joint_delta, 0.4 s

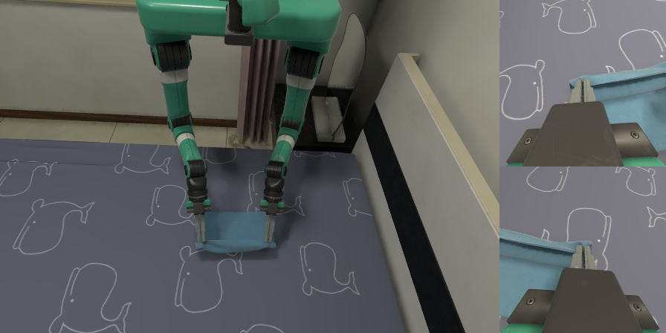R joints -20 -14 108 -11 -52 16, 351 -106 312, 69 10 -72, 14 -99 -1, 3. L joints -18 -16 110 -12 -52 17, 345 128 312, 69 -6 -72, -8 -100 0, 3. Torso joints 58. Base. Camera 849 1 1321, -63 5 -77, 0 100 6

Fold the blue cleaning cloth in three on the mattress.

R528666271498507514497 L545661286528504476497 B500500500
